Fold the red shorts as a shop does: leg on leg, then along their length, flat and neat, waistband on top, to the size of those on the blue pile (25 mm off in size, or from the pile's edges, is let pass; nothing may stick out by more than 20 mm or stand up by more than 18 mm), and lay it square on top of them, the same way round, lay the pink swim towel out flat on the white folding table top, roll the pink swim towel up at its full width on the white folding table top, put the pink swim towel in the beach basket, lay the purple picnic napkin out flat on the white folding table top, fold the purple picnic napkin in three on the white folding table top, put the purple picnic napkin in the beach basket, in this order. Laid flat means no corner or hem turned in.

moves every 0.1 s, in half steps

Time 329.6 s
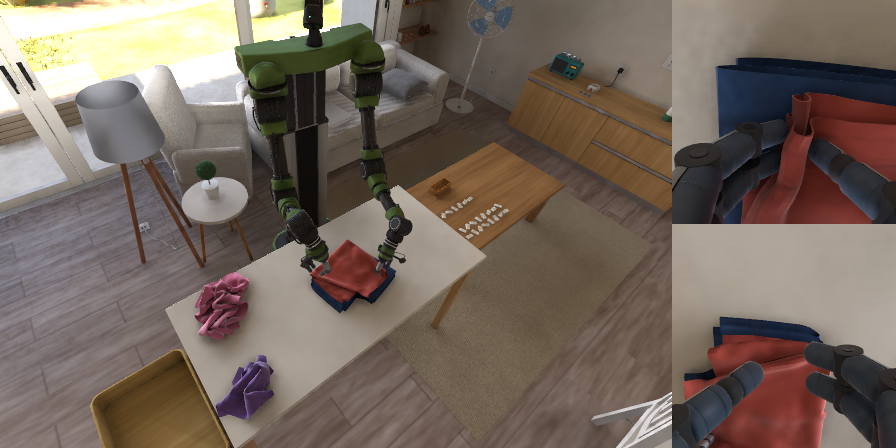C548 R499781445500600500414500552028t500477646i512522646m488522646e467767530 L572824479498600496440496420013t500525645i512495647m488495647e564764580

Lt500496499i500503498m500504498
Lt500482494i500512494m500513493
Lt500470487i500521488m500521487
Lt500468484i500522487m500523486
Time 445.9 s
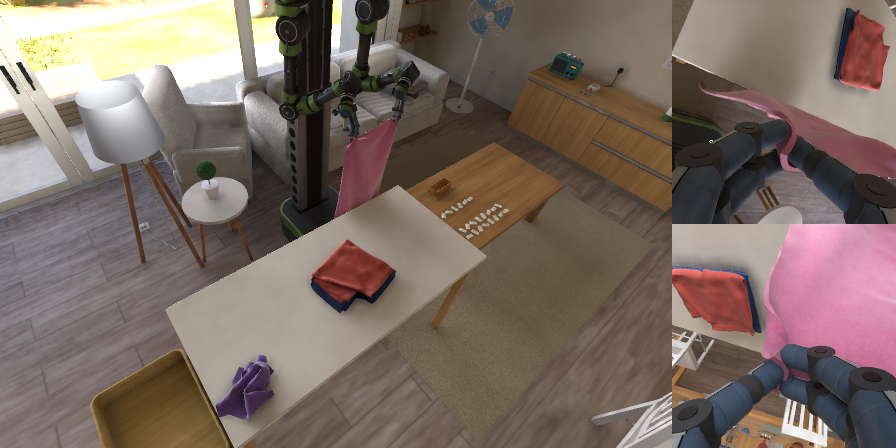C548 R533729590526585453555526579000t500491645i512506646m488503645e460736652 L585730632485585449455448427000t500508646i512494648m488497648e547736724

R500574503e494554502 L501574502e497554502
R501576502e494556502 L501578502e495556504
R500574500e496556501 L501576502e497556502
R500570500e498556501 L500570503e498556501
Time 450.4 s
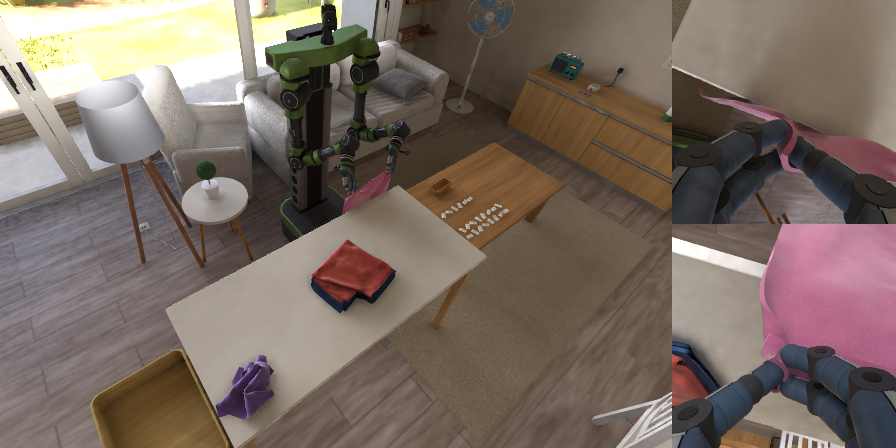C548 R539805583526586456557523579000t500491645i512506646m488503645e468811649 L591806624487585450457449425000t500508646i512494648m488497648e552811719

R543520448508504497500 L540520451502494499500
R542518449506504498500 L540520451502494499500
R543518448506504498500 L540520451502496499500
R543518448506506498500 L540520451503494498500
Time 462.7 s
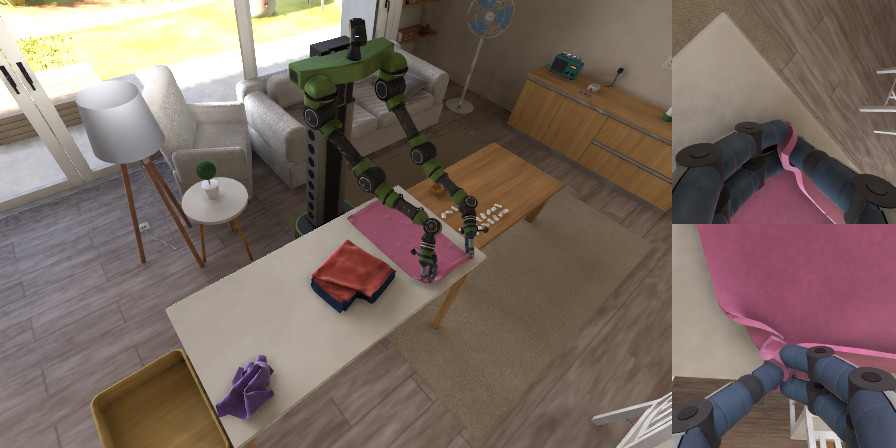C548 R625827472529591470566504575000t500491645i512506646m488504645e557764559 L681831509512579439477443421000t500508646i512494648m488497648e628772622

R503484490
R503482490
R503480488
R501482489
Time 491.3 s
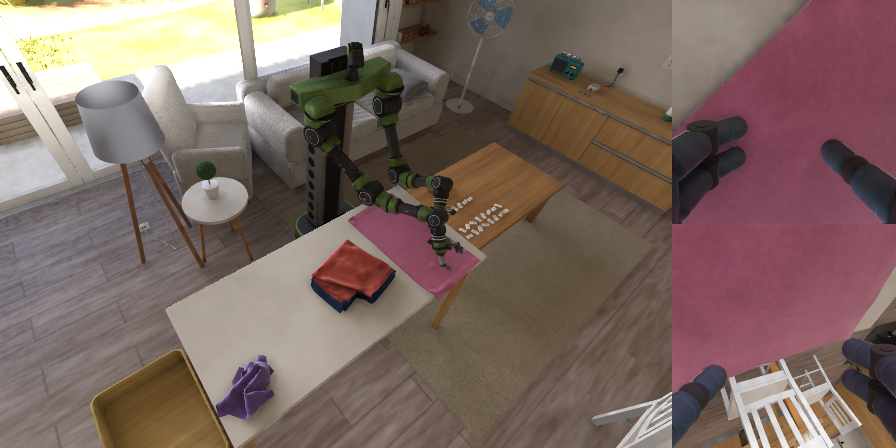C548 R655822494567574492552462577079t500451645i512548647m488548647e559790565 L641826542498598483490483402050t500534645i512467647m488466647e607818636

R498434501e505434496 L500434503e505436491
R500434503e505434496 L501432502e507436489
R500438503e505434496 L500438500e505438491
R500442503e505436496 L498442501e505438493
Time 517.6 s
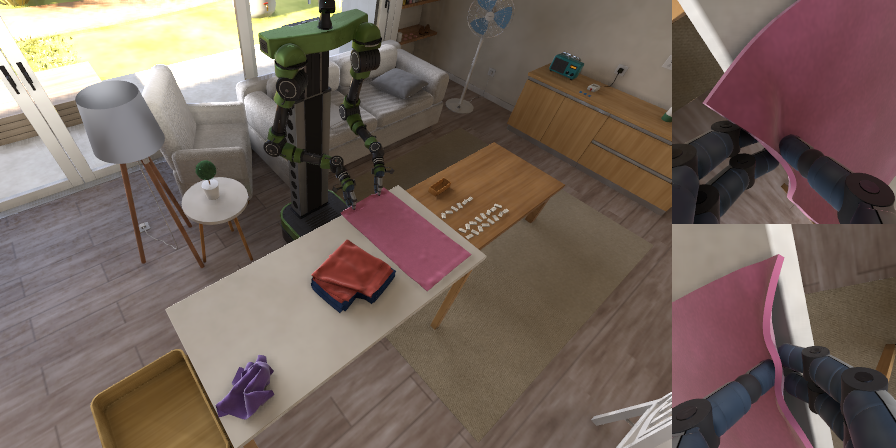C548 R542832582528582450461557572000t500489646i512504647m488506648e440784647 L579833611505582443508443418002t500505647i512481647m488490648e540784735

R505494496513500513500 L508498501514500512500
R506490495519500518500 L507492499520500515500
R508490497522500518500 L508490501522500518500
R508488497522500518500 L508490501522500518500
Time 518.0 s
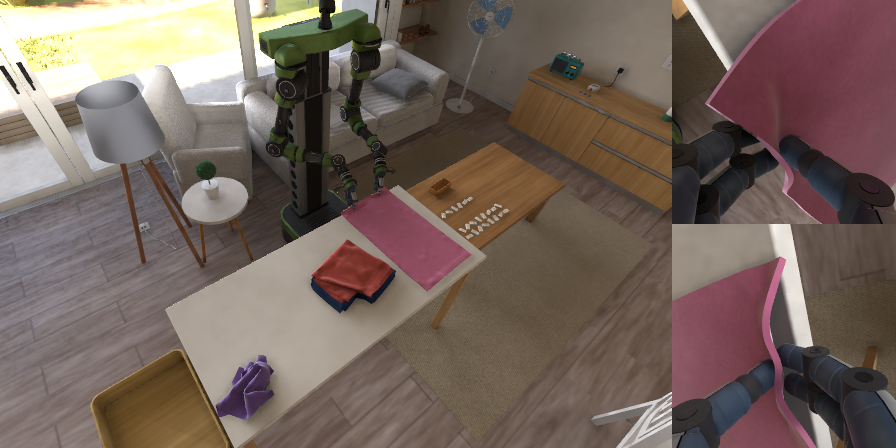C548 R542830582522588457457548576000t500489646i512504647m488506648e444785647 L579831611499587450511451414002t500505647i512482647m488490648e542785732

R508488497523500520500 L509490498523500520500t500490496m500510496
R509492493525500519500 L509492495523500520500t500490495i500505498
R513494490526500520500 L511494491525500521500
R514496489526500520500 L515496490526500520500
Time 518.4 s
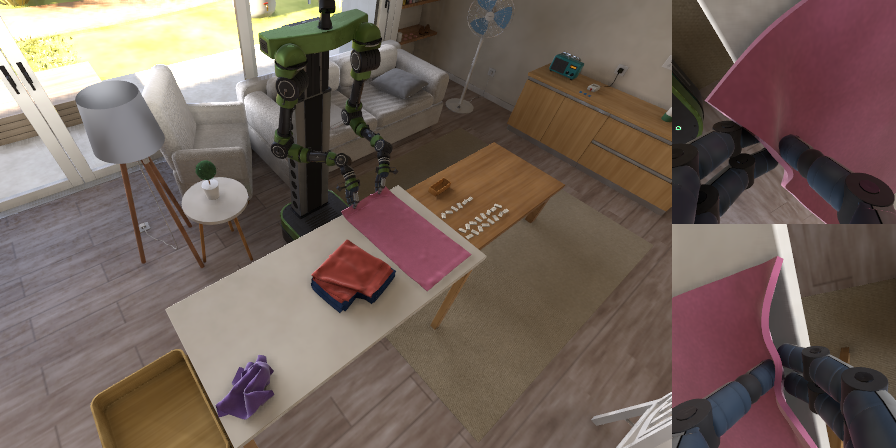C548 R543828581512594469453533582000t500489646i512504647m488506648e451787646 L579829611489592461516463408001t500505646i512483646m488490649e544787726

R516494488526500523500 L517496489527500522500m500511496
R514496489526500523500 L516496488527500522500
R513496487527500522500 L516496488527500522500
R514500486526500520500 L516500485526502520500
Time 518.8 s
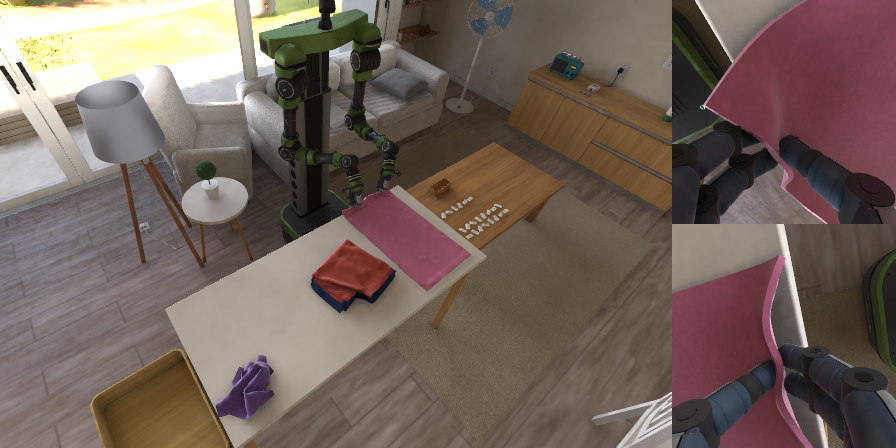C548 R544827579501599483450515585000t500490646i512504647m488507648e461789642 L581828609478594475519479404001t500505646i512483646m488490649e550788716

R514504486526500520500 L516504485526502520500
R516506485525498521500 L516508485525500519500
R516508485525500521500 L516510485523500520500
R516508485523500520500 L516510485523500520500
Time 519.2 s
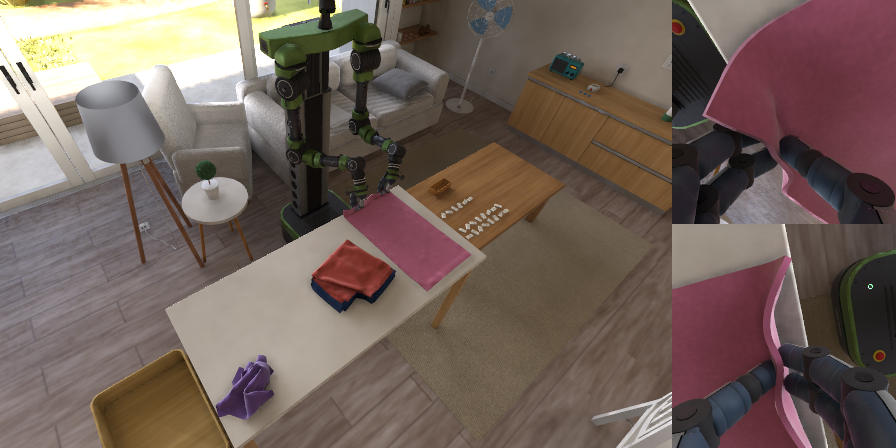C548 R546828577490599497449497586000t500490646i512504648m488507648e472789637 L583828607468594488521495402001t500505646i512483646m488490649e556789705

R514508486523500520500 L516510485523500520500
R514510486523500520500 L514510486525500519500t500490496
R514510486525500519500 L513510487525500519500
R513512487522500518500 L514512489522500518500
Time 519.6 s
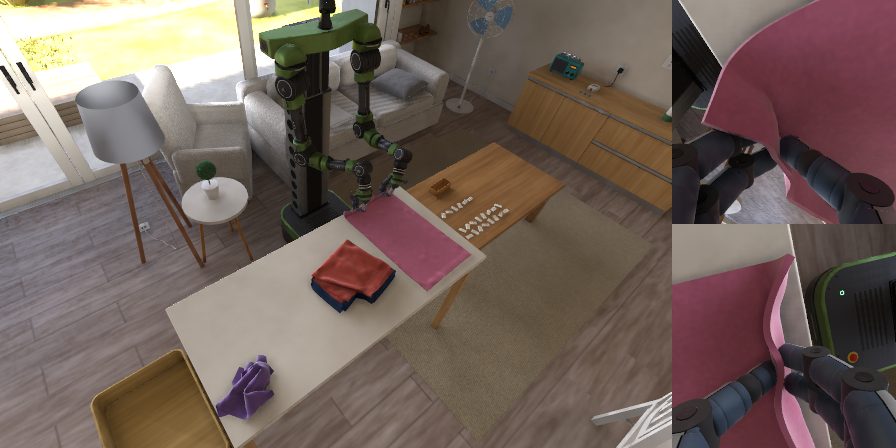C548 R548829575479597510450480584000t500490646i512504648m488507648e482787631 L584829605458591501520510403001t500504646i512483646m488489649e562788696

R513512487521500517500 L514514489521502517500
R509510493514500512500 L512512493514502512500
hold
hold
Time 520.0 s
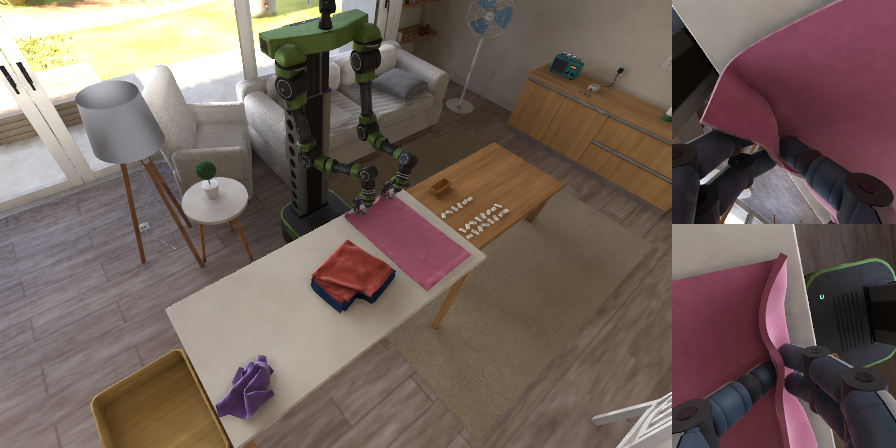C548 R549830574472594519452469582000t500490646i512504648m488507648e488786626 L586831604451587509518521404001t500504646i512482646m488489649e566786690

R503502500501500502500 L503502500501500502500
hold
hold
hold
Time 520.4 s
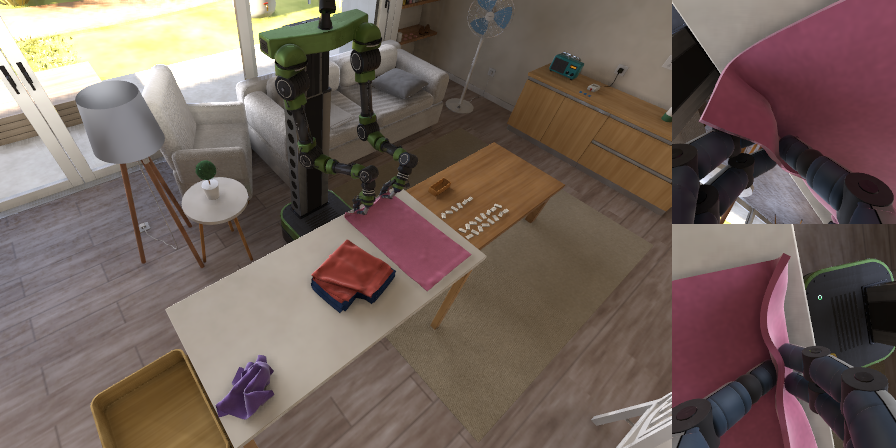C548 R549830574472594520452468582000t500490646i512504648m488507648e488786626 L586830604451586510518521404001t500504646i512482646m488489649e566786689

hold
R505504496495500497500 L506504498495500497500
R505504493491500492500 L510504497491500492500
R505504493487500490500 L513504497487500490500
R505504493487500490500 L513504497487498490500
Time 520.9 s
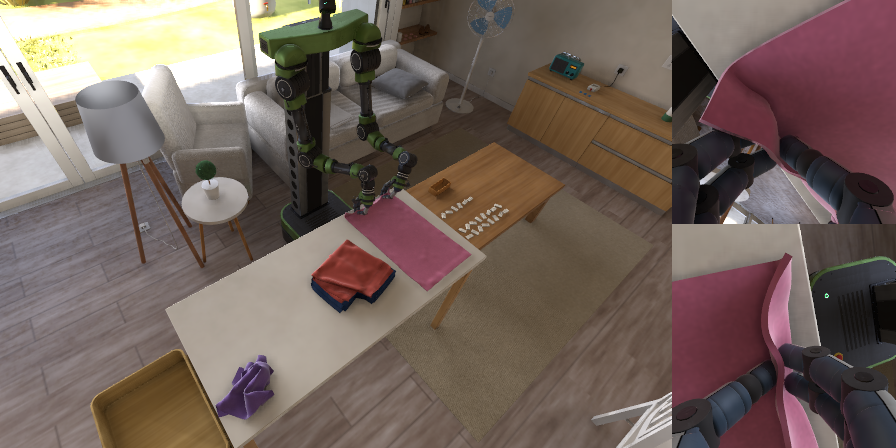C548 R549830573475595516451473583000t500490646i512504648m488507648e486786627 L586830603454588506519517403001t500504646i512482646m488489649e565786691

R505504493
R505504496495500497500 L508504497495500497500
L504504499
hold
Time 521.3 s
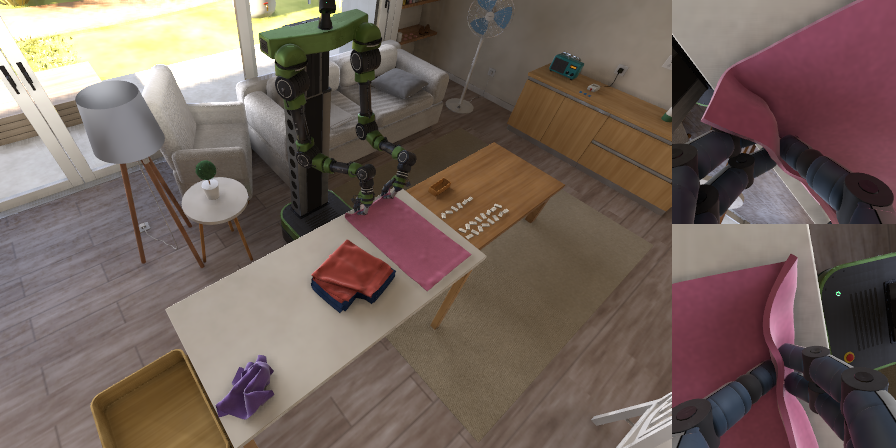C548 R549830572478597512450478584000t500490646i512504648m488507648e485787628 L587831603456590502520512403001t500504646i512482646m488489649e564787692

hold
R505502496495500497500t500517492 L506502498496500495500t500491496
R507500492491500492500t500510495i500494496m500492495 L508498494491500492500t500498497i500502499m500506496
R509498488486500488500t500497498i500508498m500506497 L511496491486500488500t500510499i500498500m500496497
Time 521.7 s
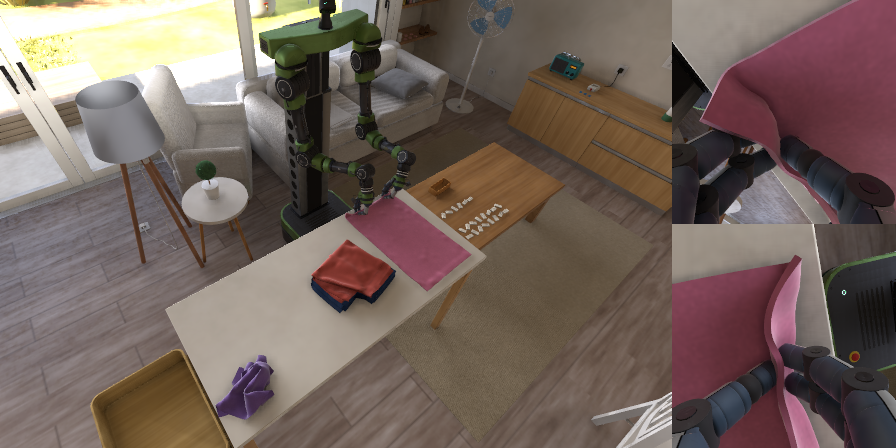C548 R550830572480598509450482585000t500490646i512505647m488508648e484787629 L588830602459591500520509402002t500505646i512482646m488489648e564787693

R509496488484500487500t500487499i500518499m500515498 L511496491483500488500t500518499i500495500m500489498
R509496488484500487500t500485500i500518499m500516499 L511496491483500488500t500519500i500495501m500487499
R511496489484500487500t500487501 L510496490484500487500
R510500487482500486500t500495500m500506500 L511500489482500484500t500506500m500495500
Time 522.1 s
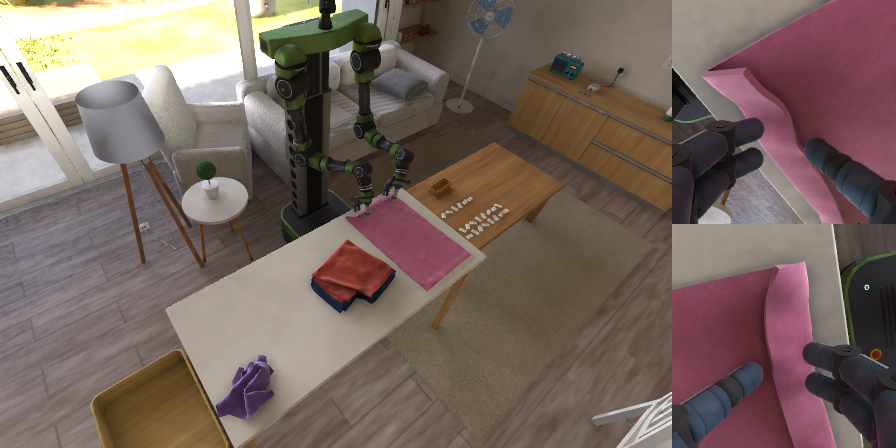C548 R551829569488599500449493586029t500476645i512522646m488523646e481788631 L589829601465593491520498402029t500524645i512478647m488478647e562788696

R509504488479500483500t500499500i500502500 L511506489479500483500t500501500i500499500
R509508488475500481500 L511508489476500483500
R507510489478500482500 L511510491476500483500
R507508492482500486500
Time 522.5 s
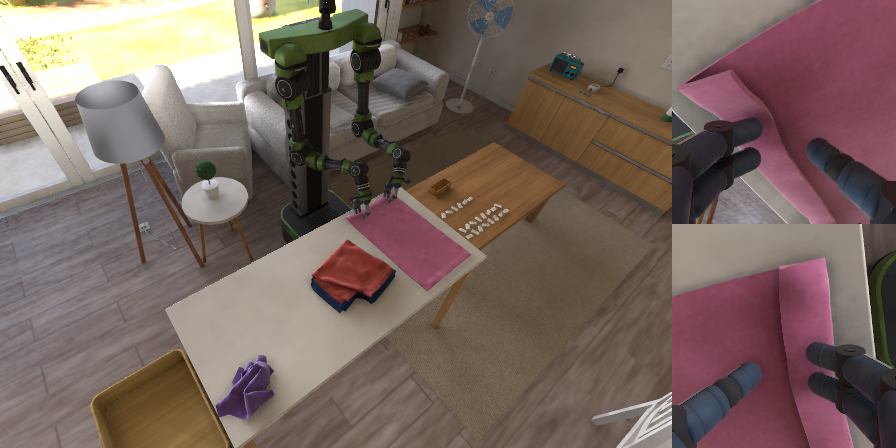C548 R552829567497599488449509586031t500476645i512523646m488524646e475788635 L591829598475595480519484403030t500524645i512477647m488477647e559788701

Rm500499500 L508506497491500492500
hold
R504504499
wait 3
L503506500
hold
hold
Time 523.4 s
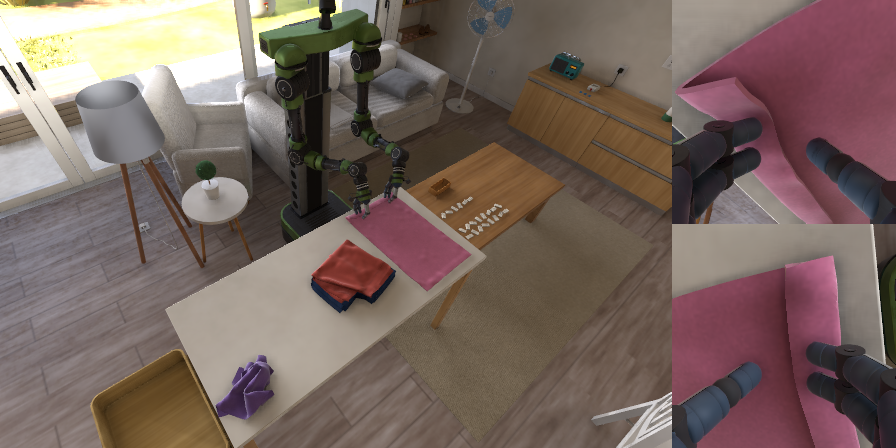C548 R552829567500599485449513585030t500476645i512523646m488523646e473789636 L591830598477595477519481404030t500524645i512477647m488477647e558789702

L503506500
L504500502
L504486502
L507474502
L507466502
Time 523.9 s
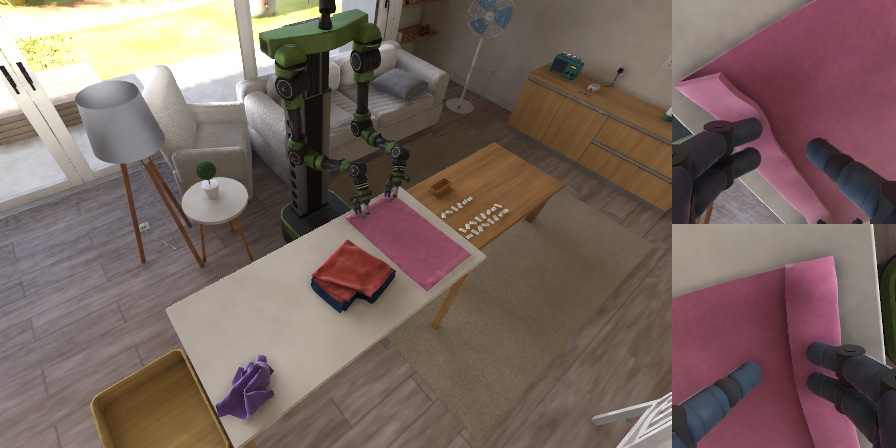C548 R552829567500599485449513585030t500476645i512523646m488523646e473789636 L591827598477595477519481404030t500524645i512477647m488477647e558789702

L508464504
L508464504
L508470504
L507482502
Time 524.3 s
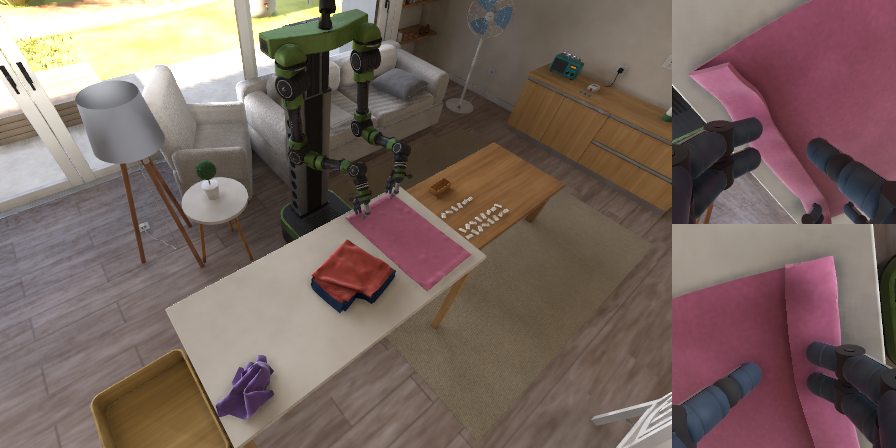C548 R552829567500599485449513585030t500476645i512523646m488523646e473789636 L592821599477595477519481404030t500524645i512477647m488477647e558788702

hold
hold
hold
hold
L522500508500506490500t500508500i500492500m500492500
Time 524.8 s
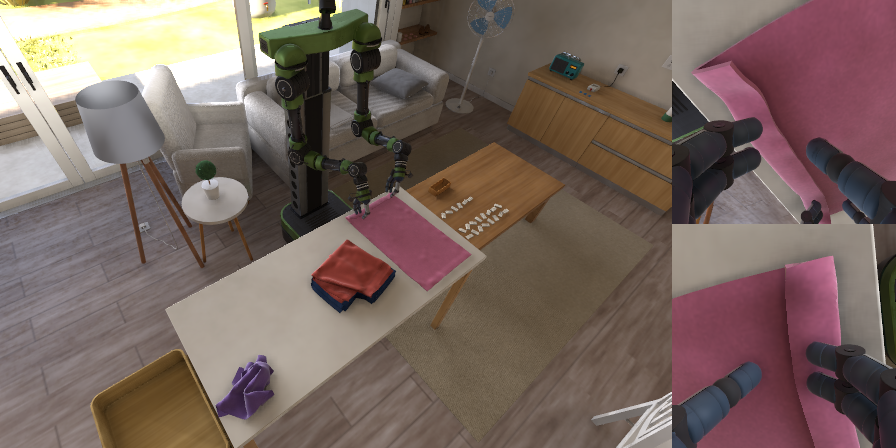C548 R552829567500599485449513585030t500476645i512523646m488523646e473789636 L592820599477595477519481404030t500524645i512477647m488477647e558788701

L542498518501514479500t500517500i500483500m500483500
L555498525501522469500t500517500i500483500m500483500
L558500525503524465500
L558500525501524463500
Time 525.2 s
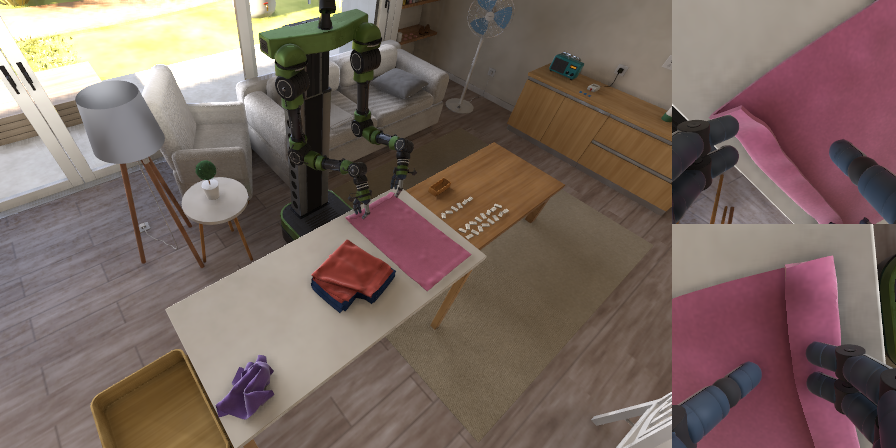C548 R552829567500599485449513585030t500476645i512523646m488523646e473789636 L600819603491597479505480402064t500541646i512460647m488460647e559788702

L556498522501524463500
L555496521503526465500
L555494518503526465500
L555492515503526465500
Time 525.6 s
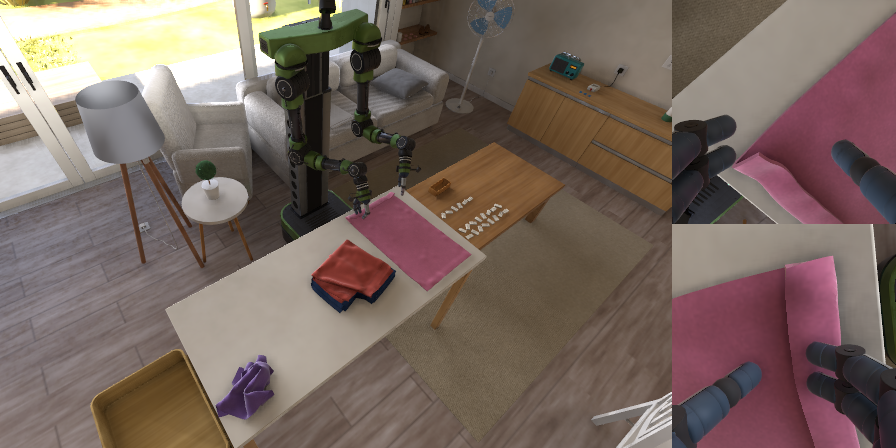C548 R552829567500599485449513585030t500476645i512523646m488523646e473789636 L608818606505598480489481402065t500542646i512459647m488459647e559788702

L552492515503526465500
L551492513503526465500
L548490513503526465500
L547488511503526465500
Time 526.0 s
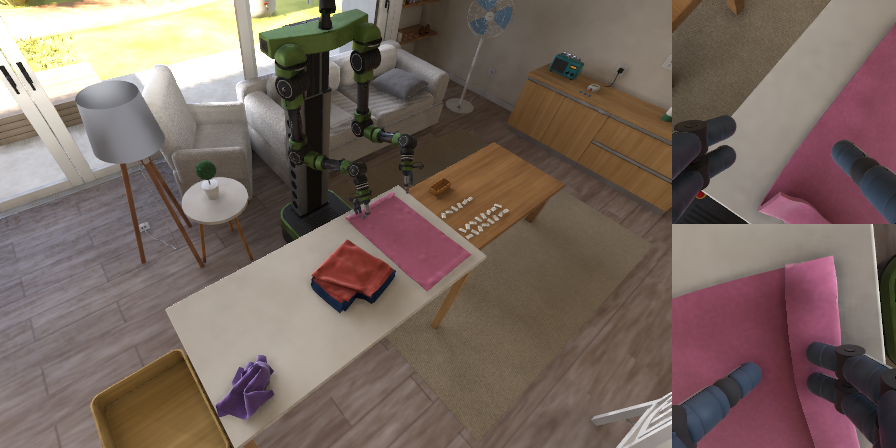C548 R552829567500599485449513585030t500476645i512523646m488523646e473789636 L616816608522595479472486405065t500542645i512459647m488459647e559788702

L547486508503524465500
L546486507504524466500
L545486505504526466500
L542484505504526466500
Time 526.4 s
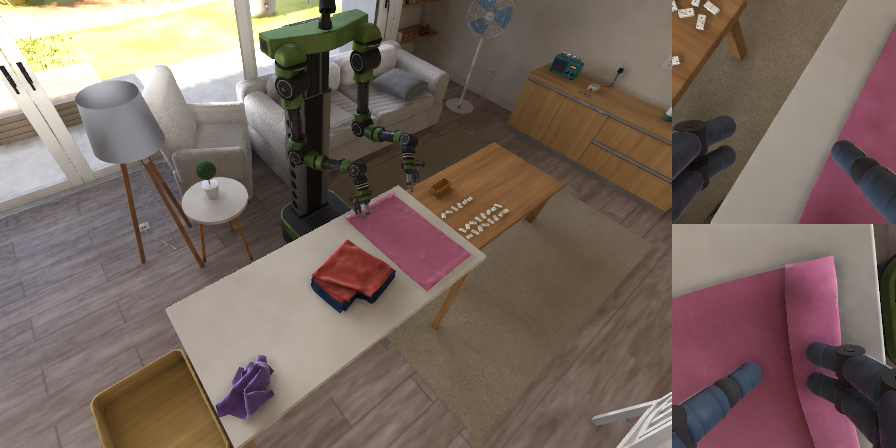C548 R552829567500599485449513585030t500476645i512523646m488523646e473789636 L624813609537590477457494410065t500542645i512459647m488459647e559788702

L541484503503526465500
L540482502503526465500
L538482500506526465500
L536480500506526465500
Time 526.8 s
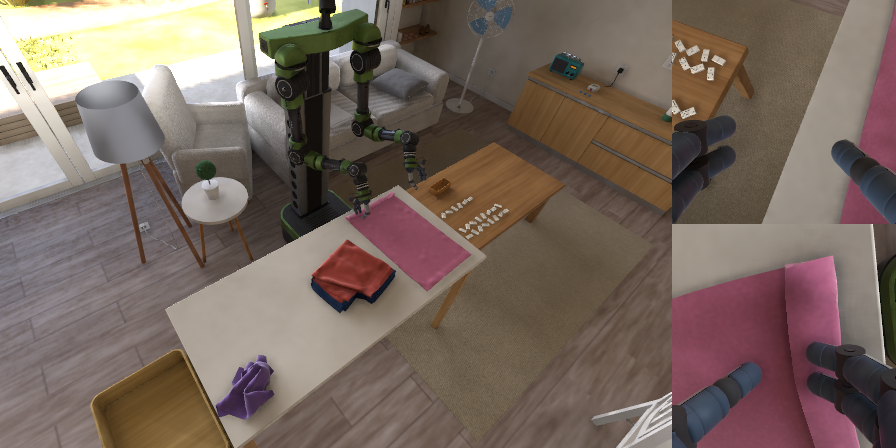C548 R552829567500599485449513585030t500476645i512523646m488523646e473789636 L631809609552581471443508418065t500542645i512459647m488459647e559789703

L534480498506526465500
L532478498504528466500
L530478496504528466500
L529478495504528466500
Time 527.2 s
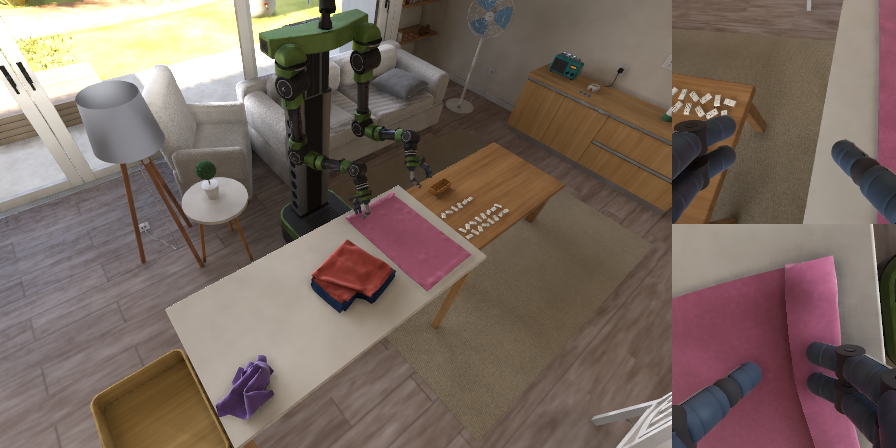C548 R552829567500599485449513585030t500476645i512523646m488523646e473789636 L636804609561570464434521428065t500542645i512459647m488459647e559789703

L526478495504526466500
L524478491505526468500
L521478491507526467500
L520478490507528467500
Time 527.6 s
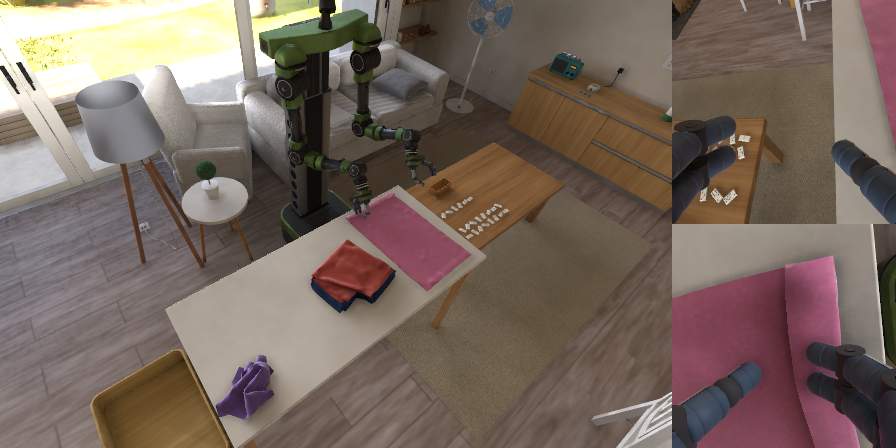C548 R552829567500599485449513585030t500476645i512523646m488523646e473789636 L639800607568559456429536439065t500542645i512459647m488459647e559789703

L517478489507528467500
L514478489505528468500
L511478489505528468500
L510478487505528468500
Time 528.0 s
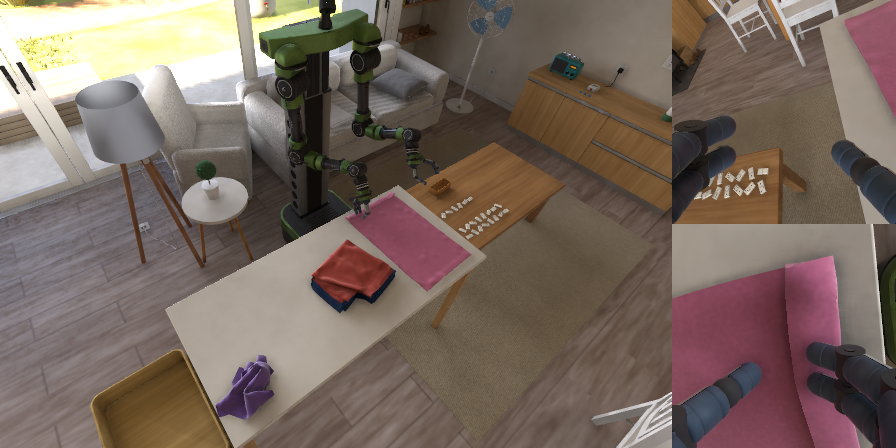C548 R552829567500599485449513585030t500476645i512523646m488523646e473789636 L641795605570548447429551452065t500542645i512459647m488459647e559788703

L509478488507528467500
L506478488507528467500
L503480488507528467500
L500482487507528467500
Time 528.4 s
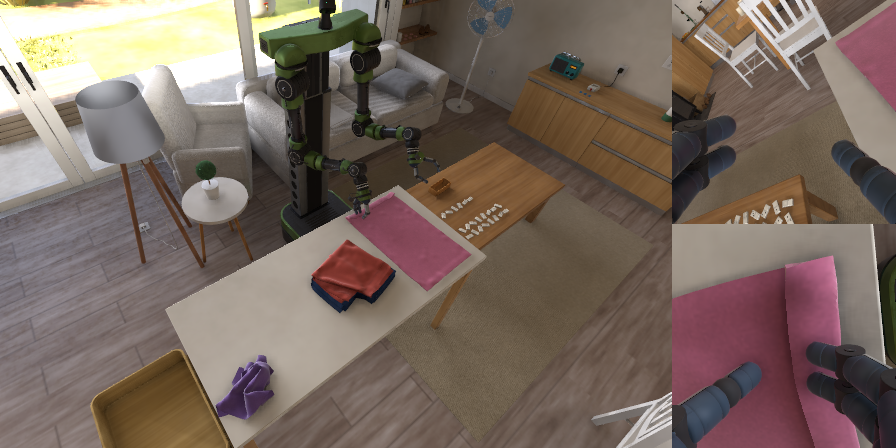C548 R552829567500599485449513585030t500476645i512523646m488523646e473789636 L641791603569537438433566465065t500542645i512459647m488459647e559789703

L497482487507528467500
L497484487507528467500
L494484487507528467500
L492486486508528468500
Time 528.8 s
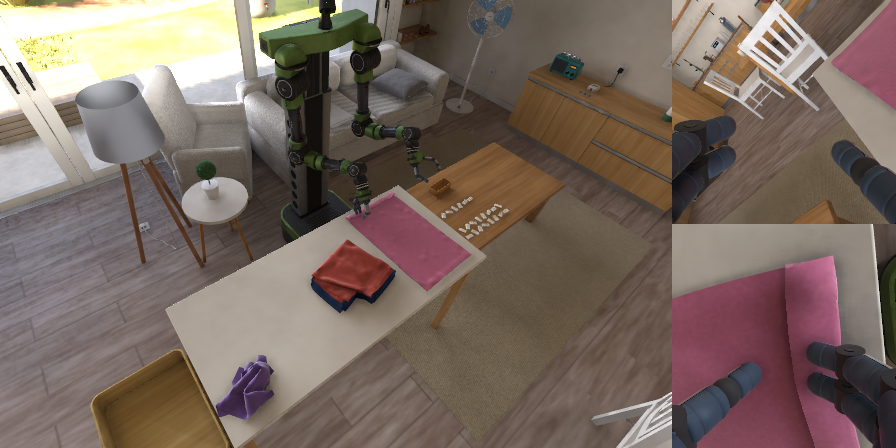C548 R552829567500599485449513585030t500476645i512523646m488523646e473789636 L640787601564526428443579478065t500542645i512459647m488459647e559789703

L489488486508528468500
L488488484508528468500
L486490486508528468500
L484490487508528468500
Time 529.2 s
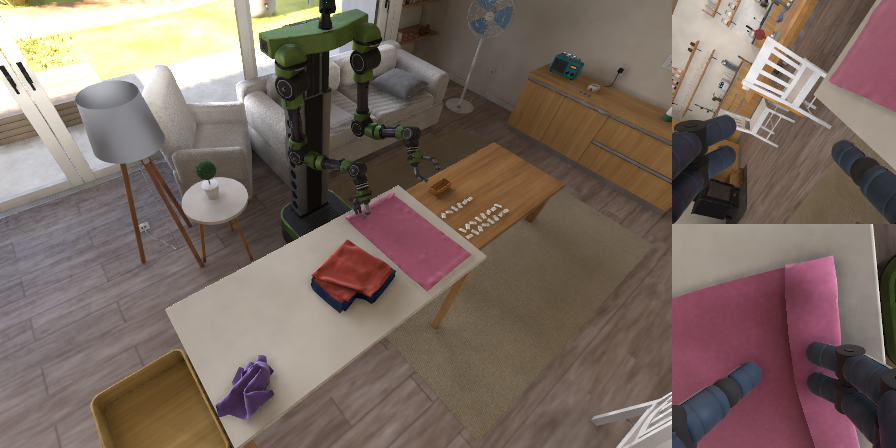C548 R552829567500599485449513585030t500476645i512523646m488523646e473789636 L637784598556519420455589489065t500542645i512459647m488459647e559789704

L484494487508528471500
L490496490505520478500
hold
hold
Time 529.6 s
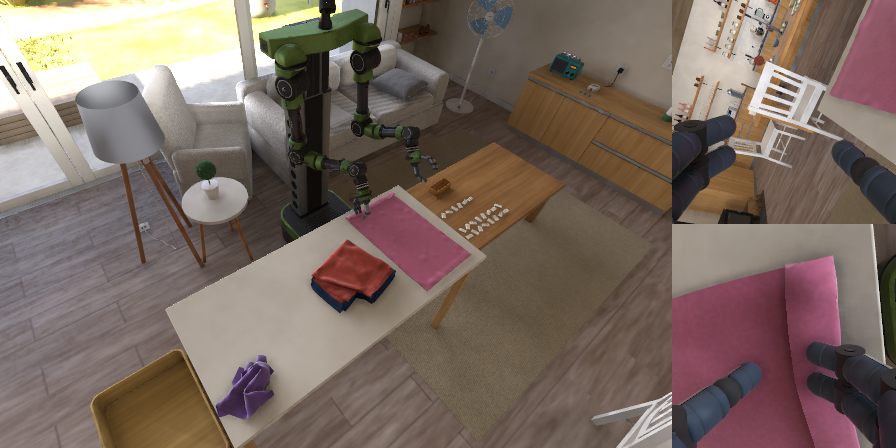C548 R552829567500599485449513585030t500476645i512523646m488523646e473789636 L635783596550515415465594496065t500542645i512459647m488459647e558789704

hold
L503506500
hold
L499504498502504496500
L492500493504514486500
L485498491507522477500
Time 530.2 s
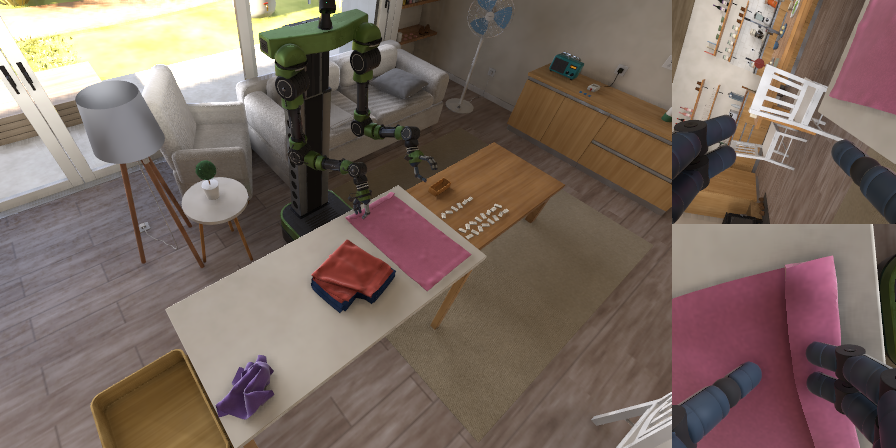C548 R552829567500599485449513585030t500476645i512523646m488523646e473789636 L634783596548514413468595498065t500542645i512459647m488459647e558789704

L479498489508526471500
L476498489509528470500
L474500490509528470500
L473502491509530470500
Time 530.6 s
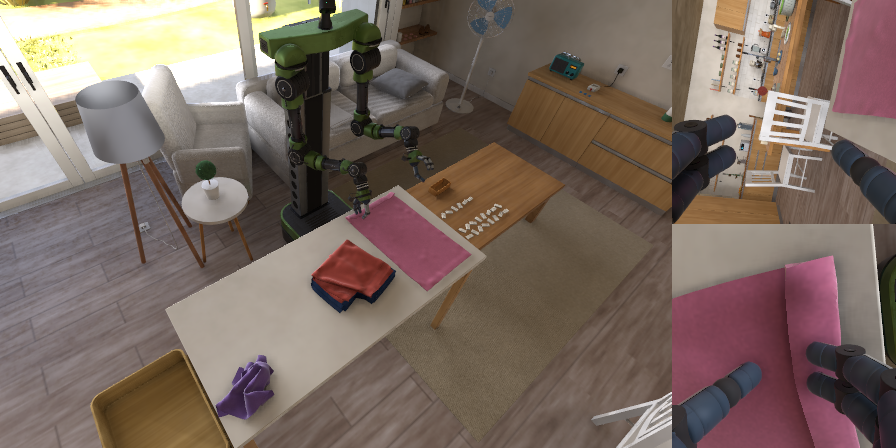C548 R552829567500599485449513585030t500476645i512523646m488523646e473789636 L629782594537511408484599506065t500542645i512459647m488459647e558789705

L473504491511530469500
L473506491511530469500
L471508492511528469500
L471510492509528470500
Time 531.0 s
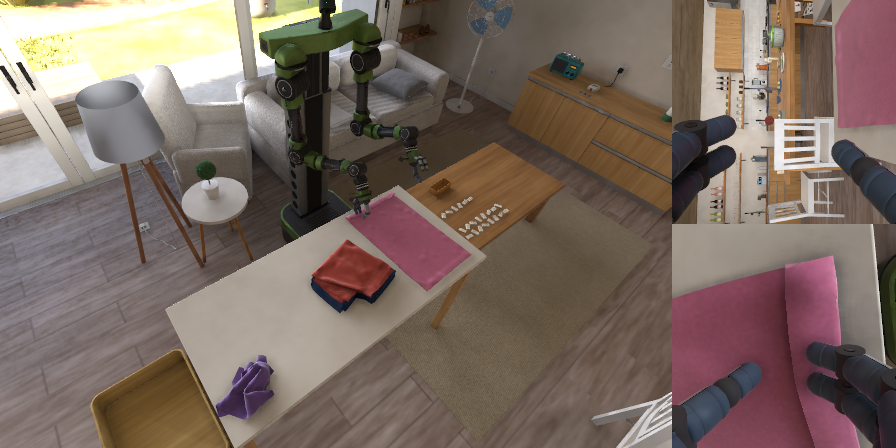C548 R552829567500599485449513585030t500476645i512523646m488523646e473789636 L624782593523511403504599513065t500542645i512459647m488459647e557789705

L468512492509528470500
L469514494511530469500
L468514495511530469500
L469516496511530469500
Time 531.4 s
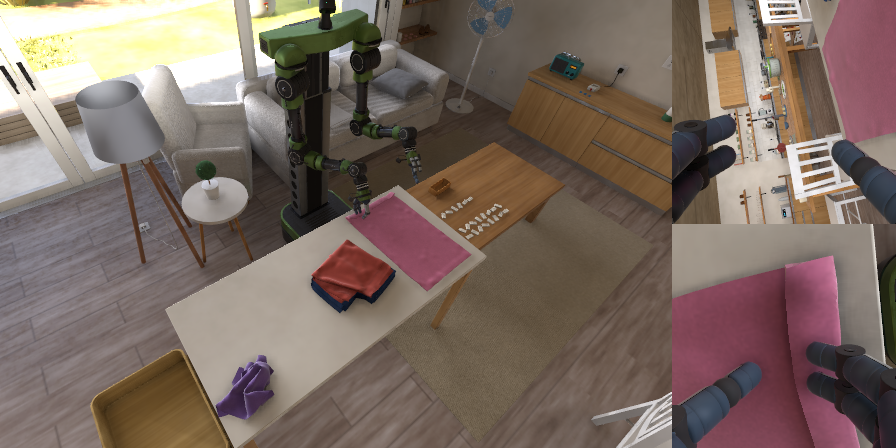C548 R552829567500599485449513585030t500476645i512523646m488523646e473789636 L618783592510514401523596516065t500542645i512459647m488459647e556789706

L469518496511528469500
L469520496512528470500
L469520496512528470500
L470520498512530470500
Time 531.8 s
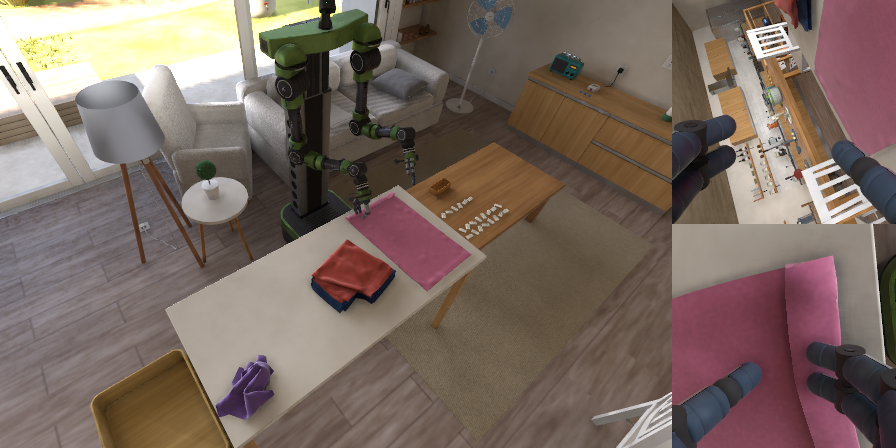C548 R552829567500599485449513585030t500476645i512523646m488523646e473789636 L612786591497520402542589516065t500542645i512459647m488459647e556789706

L470522501512530470500
L470524501512530470500
L470526504512528470500
L471528502512528470500
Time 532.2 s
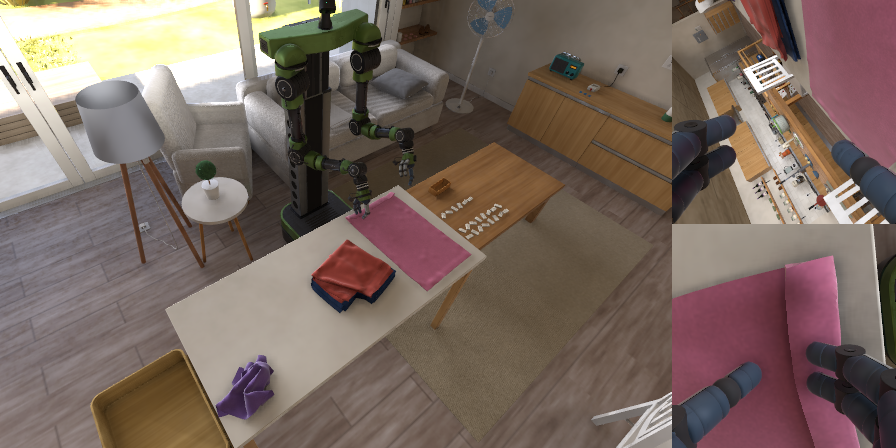C548 R552829567500599485449513585030t500476645i512523646m488523646e473789636 L607788591486526405557581514065t500542645i512459647m488459647e555789707

L472528504512528470500
L472528504514530469500
L475530504514530469500
L477530506514528469500
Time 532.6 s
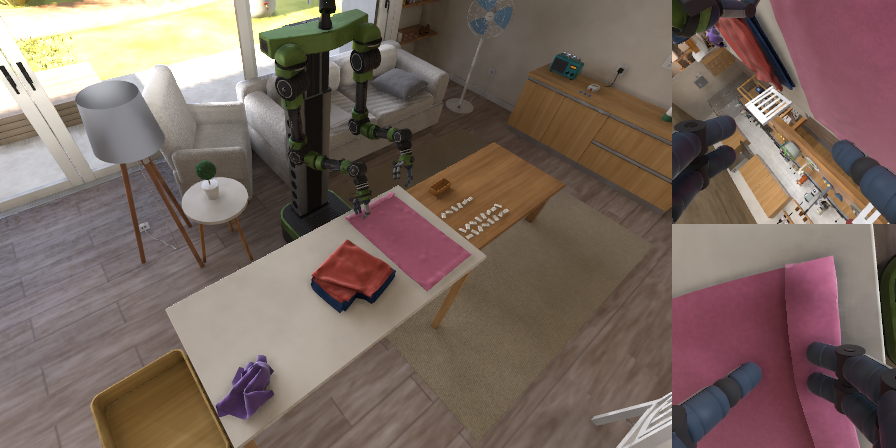C548 R552829567500599485449513585030t500476645i512523646m488523646e473789636 L601793592476538411574567508065t500542645i512459647m488459647e555789707

L477532506513528472500
L476532509515528470500
L477532510515528470500
L480532510515528470500
